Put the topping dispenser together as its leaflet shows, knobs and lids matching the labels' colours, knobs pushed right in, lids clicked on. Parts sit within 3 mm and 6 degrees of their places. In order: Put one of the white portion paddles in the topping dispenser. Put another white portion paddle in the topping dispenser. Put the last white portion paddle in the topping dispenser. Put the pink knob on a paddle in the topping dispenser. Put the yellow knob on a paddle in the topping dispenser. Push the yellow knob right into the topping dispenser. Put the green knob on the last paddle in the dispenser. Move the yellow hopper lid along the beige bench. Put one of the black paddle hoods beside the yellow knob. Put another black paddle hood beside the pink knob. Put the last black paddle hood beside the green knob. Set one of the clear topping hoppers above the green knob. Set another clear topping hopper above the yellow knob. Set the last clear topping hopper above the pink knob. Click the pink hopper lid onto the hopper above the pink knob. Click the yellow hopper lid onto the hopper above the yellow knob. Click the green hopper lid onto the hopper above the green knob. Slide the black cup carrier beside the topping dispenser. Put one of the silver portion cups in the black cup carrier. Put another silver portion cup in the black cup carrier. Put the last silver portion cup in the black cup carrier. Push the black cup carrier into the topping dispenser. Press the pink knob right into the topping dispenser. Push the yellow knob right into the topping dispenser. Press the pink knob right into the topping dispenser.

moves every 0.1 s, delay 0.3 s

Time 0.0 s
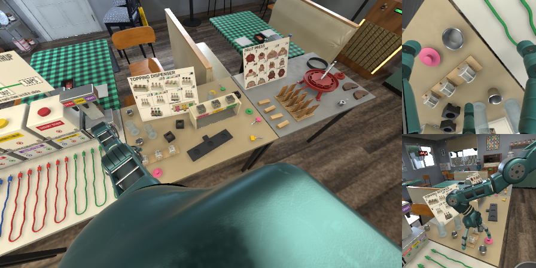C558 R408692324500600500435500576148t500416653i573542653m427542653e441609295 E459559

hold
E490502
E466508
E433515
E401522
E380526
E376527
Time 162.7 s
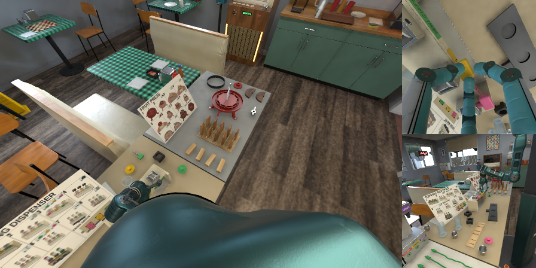C554 R437688291500600500498500400017t500483652i515509652m486508653e494648246 E475555

Rt500497500i502501500m497502500
Rt500492500i507504500m492504500
Rt500487500i511507500m488507500
Rt500483500i515509500m485509500
Rt500486500i513507500m487507500
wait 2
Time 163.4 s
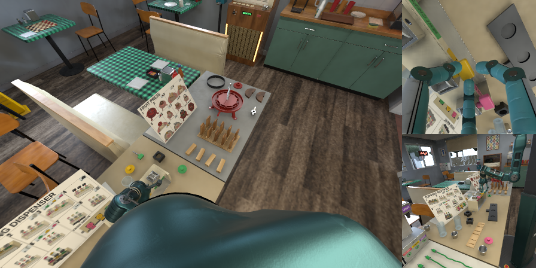C554 R437688291500600500498500400030t500476653i520511652m480512653e494648246 E475555

hold
hold
hold
R500501500
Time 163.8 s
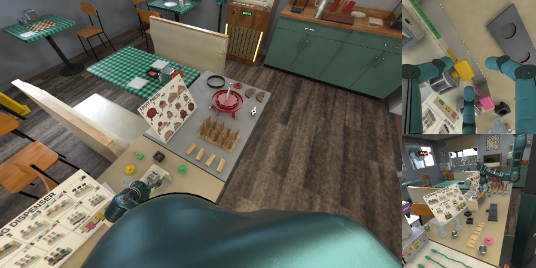C554 R437688291500600500498500400058t500462653i532519652m467519653e494648246 E475555

R499503501
R499505501
R499506501
R500507500
R500507500
R500506500
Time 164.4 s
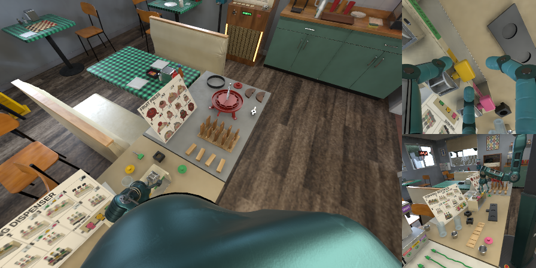C554 R436689292500600500498500400059t500462653i533519652m467519653e493648246 E475555

R499504500
hold
hold
hold
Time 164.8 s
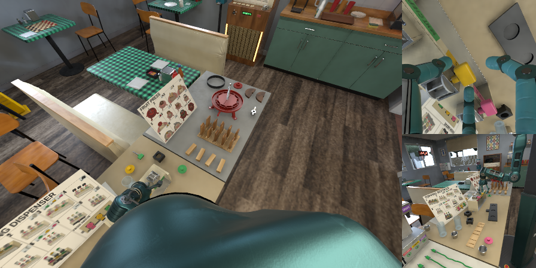C554 R436693292500600500498500400059t500462653i533519652m467519653e494648246 E475555

R500500501499500501500
R500500501498500502500t500501500i499499500m502499500
R499500500497500502500i499500500m501500500
R499499500496500502500
R499499501496500502500
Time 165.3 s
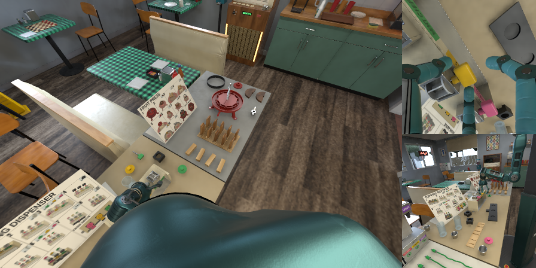C554 R436693292500600499498499400059t500462653i533519652m467519653e494648246 E475555

R500500501497500502500
R500501500
hold
hold
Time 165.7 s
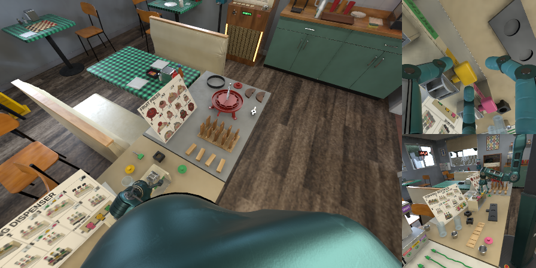C554 R436693292496600494498494400057t500463653i532518652m468518653e494648246 E475555

hold
Rt500506500i495497500m505497500
Rt500510500i491495500
Rt500505500i496497500
Rt500505500i496497500m505497500
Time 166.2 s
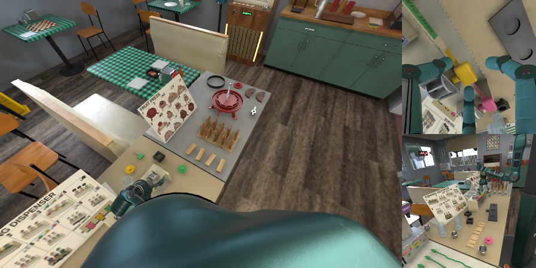C554 R436693292495600493499493400057t500463653i532518652m468518653e494648246 E475555

Rt500501500i499500500m502499500
Rt500506498i494497498m506497498
Rt500509497i489494496m511494496
Rt500512495i486492494m514492494
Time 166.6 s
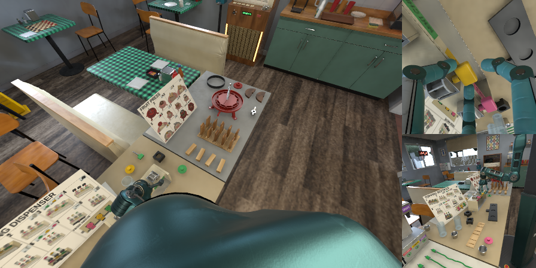C554 R436693292495600493498493400043t500470653i526515653m473515653e494648246 E475555

Ri490494496
Rt500512496i494496497m514492494
Ri497499499
hold
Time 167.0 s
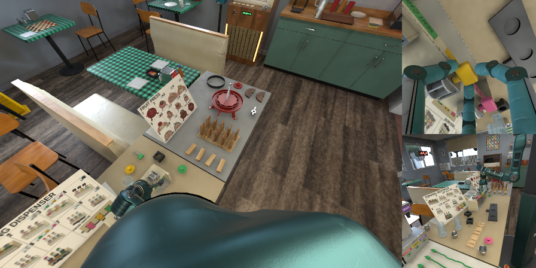C554 R436693292495600493498493400033t500472652i515508648m475515652e494648246 E475555

hold
R501499499501500499500
R503499498502500499500
R505500496504500498500
R507500495505500497500i499499500m513492495
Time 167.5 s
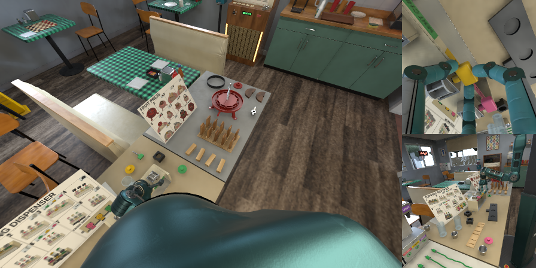C554 R436693292495600493498493400031t500472652i513507648m475515652e494648246 E475555

R508500495505500497500
R508500494505500497500
R509500494505499497500t500510496m512492495
R509500494504500498500t500510497i499500500m512493496
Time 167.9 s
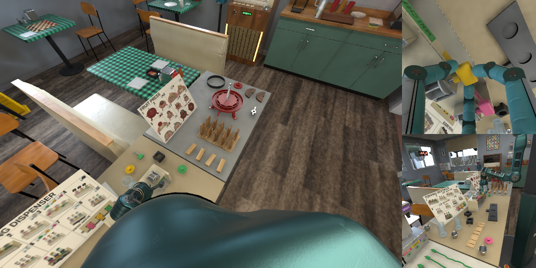C554 R438693290499600498498498400031t500472652i513508648m475515652e496648245 E475555

R510499494503500498500t500509497m511493496
R511499493502500498500
R512499493501500499500i500501500m511493496
R511499494t500508497i501501500m510494496
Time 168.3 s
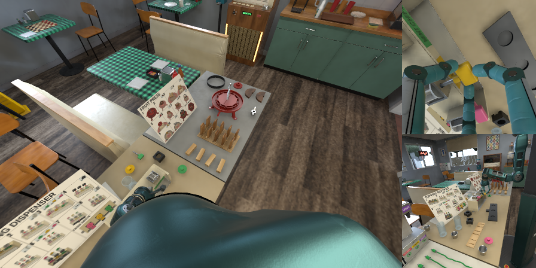C554 R442693288502600505499505400032t500472652i513508648m475515652e500647244 E475555

R508499495i501501500m509494496
R506500496t500507498i502501501
R503500498t500508497i500500501m510493496
R501500499t500509497i499499499m512493495
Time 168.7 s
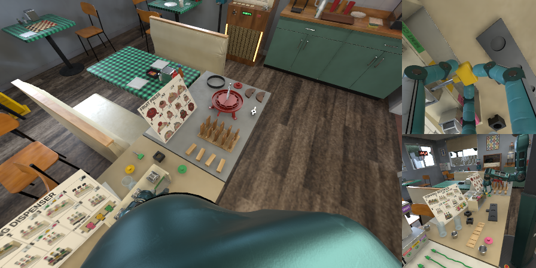C554 R446692285504600507499507400032t500472652i514508649m474515652e505647242 E475555

Ri498499499
Rm511493496
hold
hold
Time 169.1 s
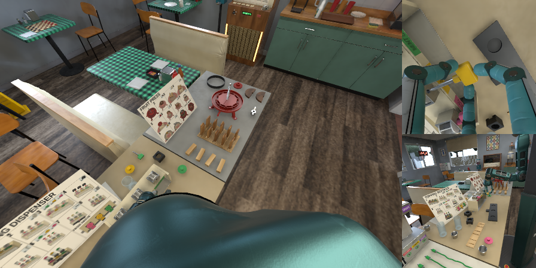C554 R448692284504600507499507400033t500472652i515508649m474515652e507647242 E475555

R500501501
R499501501
R498501501500499499500
R497501501499498499500
R497501502
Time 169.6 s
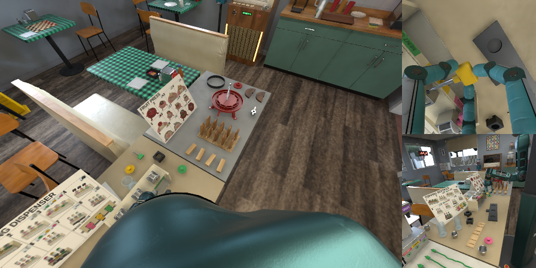C554 R448693284504600507499507400032t500472652i514508648m474515652e507647242 E475555

R498500502499499500500
R499500502
R499500502
R499500501
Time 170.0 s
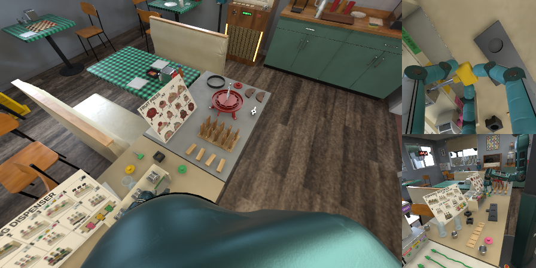C554 R447693285505600506501506400032t500472652i514508648m474515652e506647242 E475555

hold
hold
R499499500500499500500
R498499500
R497499501
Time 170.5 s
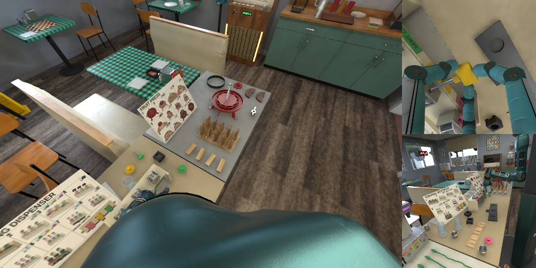C554 R446693285505600506501506400032t500472652i514508648m474515652e505647242 E475555

R496500502
R495501503
R495501503
R495500503
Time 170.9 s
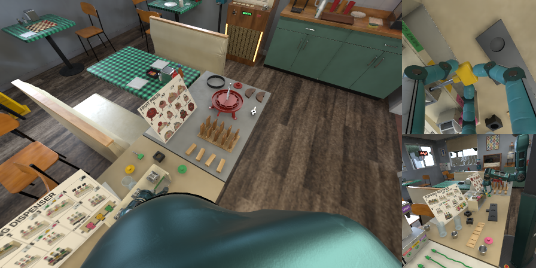C554 R445693286505600506502506400032t500472652i514508648m474515652e504647242 E475555

R494499504
R493500504
R493500504
R493500504
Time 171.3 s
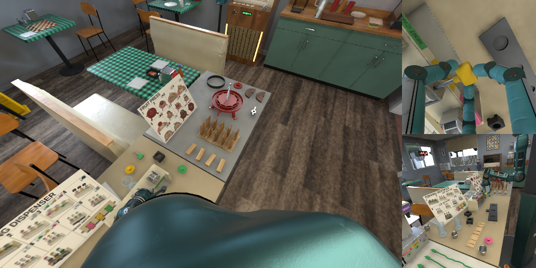C554 R443693287505600506502506400032t500472652i514508648m474515652e502647243 E475555

R494501504
R495501504i498500499
R495500504i499500500
R495500503
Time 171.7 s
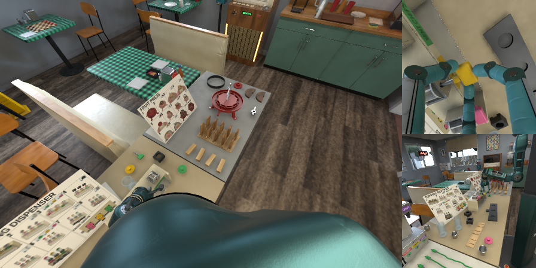C554 R440693289505600506502506400032t500472652i514508648m474515652e499647244 E475555

R495500503
R495500502
R495500502
R496500501t500507498i501500500m509495497
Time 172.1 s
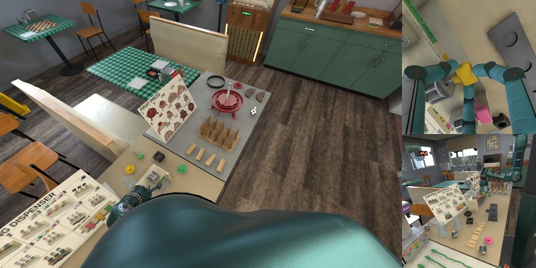C554 R438693290505600506502506400032t500472652i514508649m474515652e496648245 E475555

R496500501t500506499i502501501m507496498
Rt500505499m506497498
Ri503502502
Rt500504499i504502502m504498499
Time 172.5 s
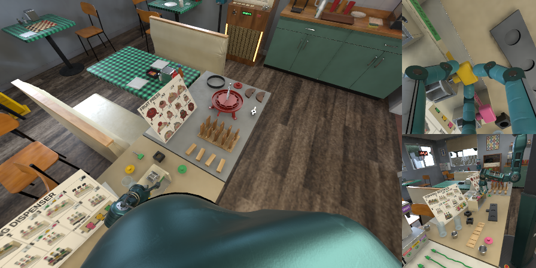C554 R436693291505600506502506400030t500474652i514508649m476514652e494648246 E475555

Rt500503499i504502502m503499500
Rt500502499i504502501m502499500
Ri503502501
R499501500500501500500m502499499
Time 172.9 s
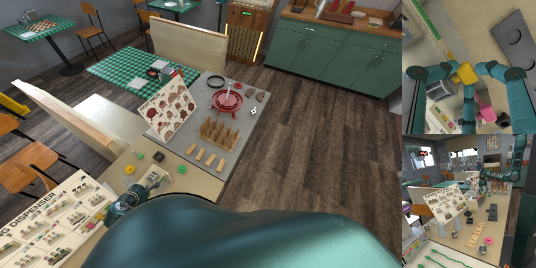C554 R436693291505600506502506400033t500474653i517510651m476514652e493648246 E475555

R499500501i502501500
R498500501499501500500i500500499m503499499
Rt500504499i498499499m504498499
R498500500t500506498i495497498m507496497
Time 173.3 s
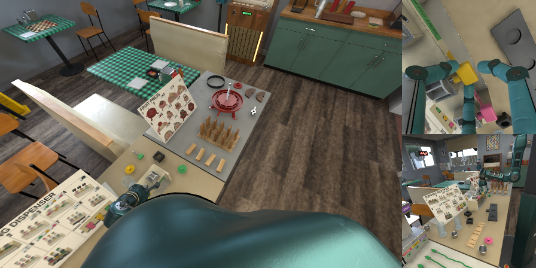C554 R436693291505600506501506400036t500473652i521512652m475514652e493648246 E475555

R498500501t500507498i494496498m509495497
R498500501
R498500501i498499500m508496498
R498500501t500505498i502501500m506497498
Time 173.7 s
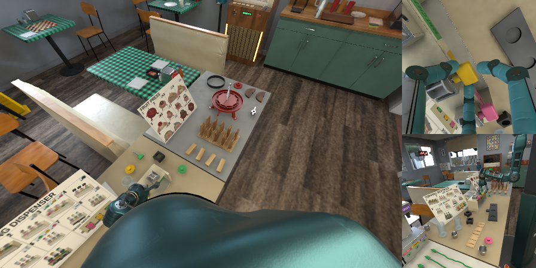C554 R435693291505600505500505400034t500474652i518511650m476514652e493648247 E475555

R498500501t500504499i504502502m504498499
R498500501t500503499i504502502m503498499
R498500501t500502499i504502501
R497500502i503502501m502499499
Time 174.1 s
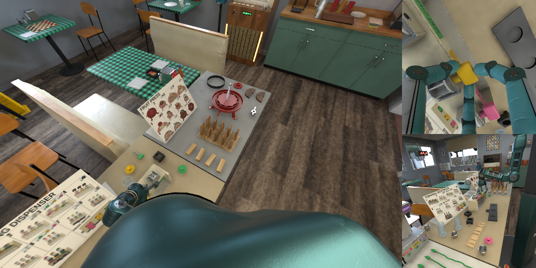C554 R435693292505600505500505400032t500474652i516509650m476514652e492648247 E475555

R496501502
R496501502t500503499i499500500m503498499
Rt500506498i496497498m507496497
R499500500
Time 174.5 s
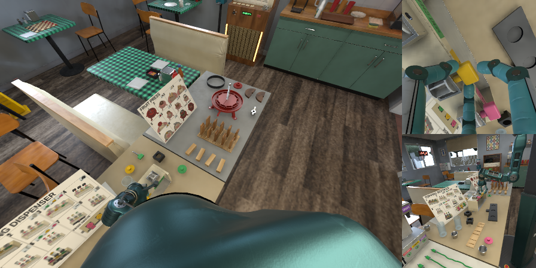C554 R434693293505600505501505400036t500473652i520512651m475514652e491648248 E475555

Rt500505499i494497498m507496498
Rt500504499i496498498m506497498
R500500500500501499500t500501500i499499500m502499500
Rt500499500m500500499
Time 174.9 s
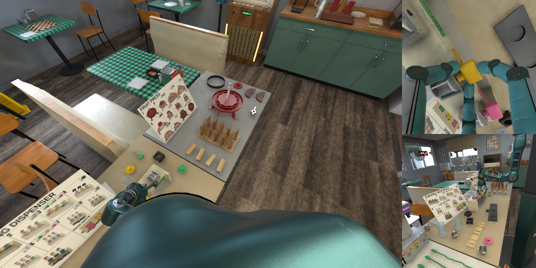C554 R433693293505600505500505400030t500477651i519511651m478512651e491647248 E475555

R501501500500500500500i501500500m499501500
Rt500498500m498501500
R501500500t500498500i501501500m498501500
Rt500498500
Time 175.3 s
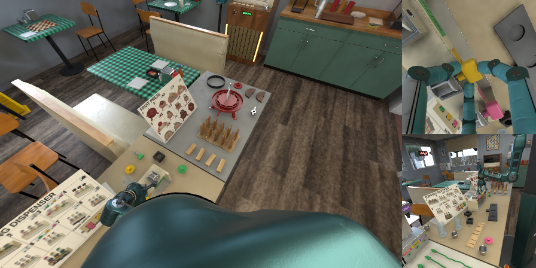C554 R433693293506600505500505400030t500477651i520511651m479512651e490647248 E475555

Rt500498500i502501500m498501500
R501500500t500494500i506503500m496502500
R501500499t500496501i505503501m498501501
R502500498t500493501i507504501m495503501
R502500498
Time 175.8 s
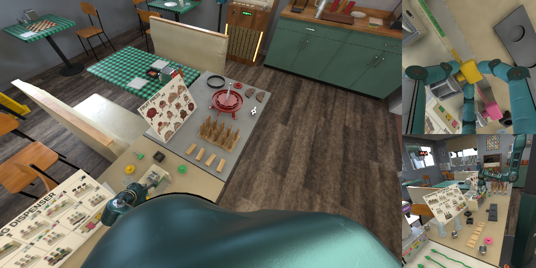C554 R434693293505600505500505400034t500475651i521512651m477513651e490647248 E475555

R502500499t500494501i505503501m495503501
R501500499t500496500
hold
hold
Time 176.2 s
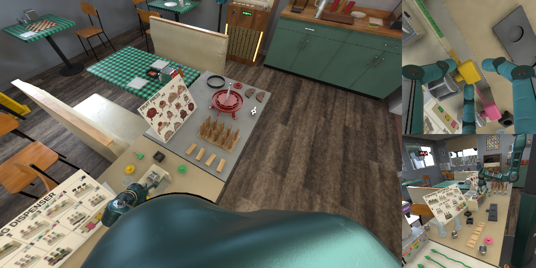C554 R434693292505600505500505400047t500468652i528516652m472516652e491648247 E475555

hold
hold
R506500497499500501500
R512499495498501502500
R516499492498501502500
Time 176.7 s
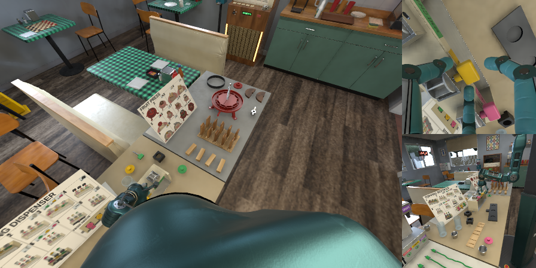C554 R435693292505600505500505400055t500464652i530518653m469518652e492648247 E475555

R519500491498501503500
R517500491498501503500
R512499493498500502500
R506499496498500501500
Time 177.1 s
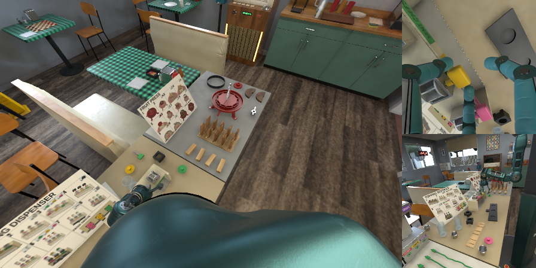C554 R440693289503600503499503400055t500464652i530518653m469518652e496648245 E475555

hold
hold
R500500500
Rt500502500i497498500m502499500
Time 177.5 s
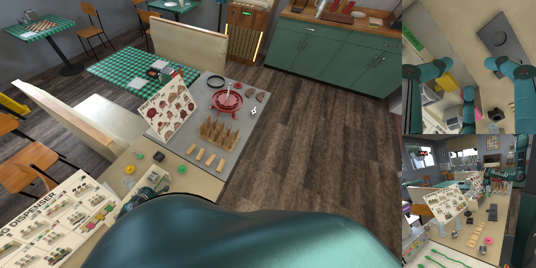C554 R444693287500600500498500400055t500464652i530518653m469518652e503647242 E475555

Rt500504500i495497500m504498500
Rt500504500
Rt500504500i495497500m504498500
Rt500504500i495497500m504498500
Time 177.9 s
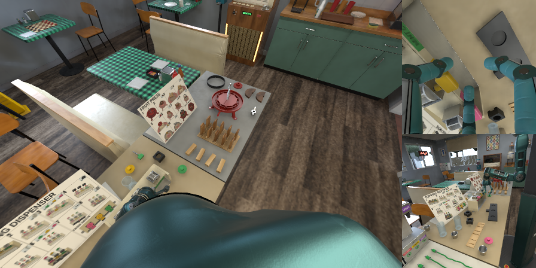C554 R444693286500600500498500400053t500465652i529517653m470517652e503647242 E475555

Rt500504500i495497500m504498500
Rt500504500i495497500m504498500
Rt500504500i495497499m504498500
Rt500504500i495497499m504498500
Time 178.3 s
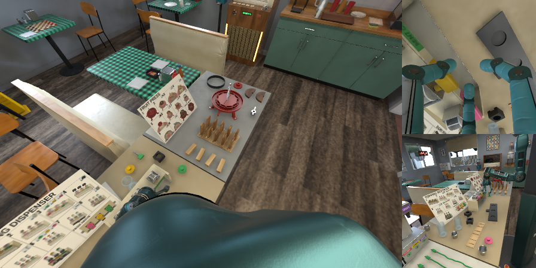C554 R444693286500600500498500400040t500471652i523513653m475514652e503647242 E475555

Rt500504500i495497500m504498500
Rt500504500m504498500
Rt500504500i496498500m504498500
Rt500504500i495497500m504498500
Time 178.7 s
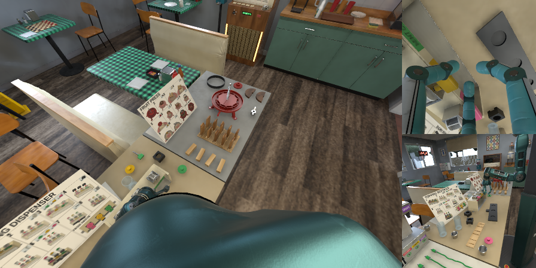C554 R444693286500600500498500400029t500475652i517510652m479512652e503647242 E475555

Rt500504500m504498500
Rt500504500i496497500m504497500
Rt500504500i495497500m504497500
Rt500504500i495497500m504497500
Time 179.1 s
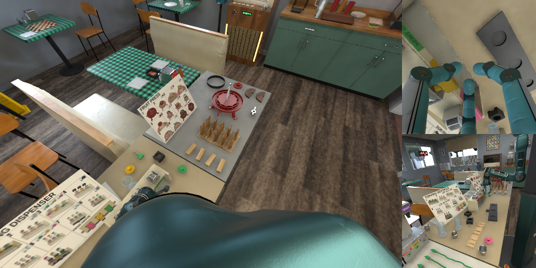C554 R444693286500600500498500400020t500480652i513508653m483510652e503647242 E475555

Rt500504500i495497500m505497500
Rt500504500i495497500m505497500
Rt500504501m505497500
Rt500504500m505497499
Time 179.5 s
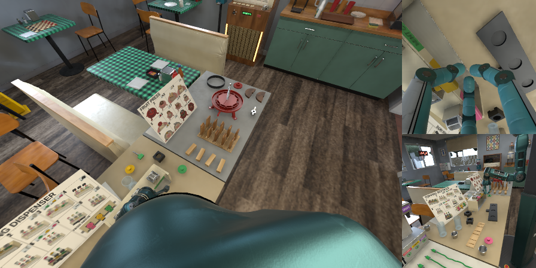C554 R444693286500600500498500400010t500484652i508505653m488507653e503647242 E475555

Rt500505500m505497499
Rt500506500m505497499
Rt500506500
Rt500505498i493496496m507496497
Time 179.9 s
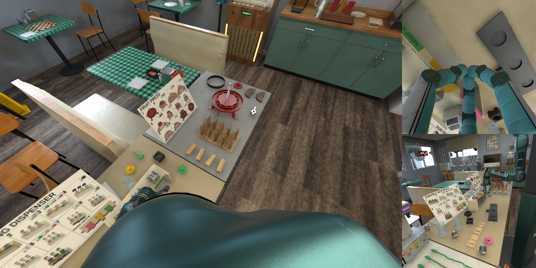C554 R444693286500600500498500400002t500489653i506503654m492505653e503647242 E475555

Rt500515491i481489486m520489487
Rt500521486i474485479m527484479
Rt500534473i459477456m541476456
Ri460477456
R497500502
R494500504
R492500505
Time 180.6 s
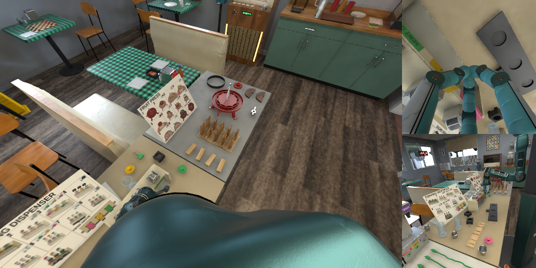C554 R444693286500600500498500400000t500494652i505503653m495503653e503647242 E475555

R492499505
R494499504
R496500502
R497500501
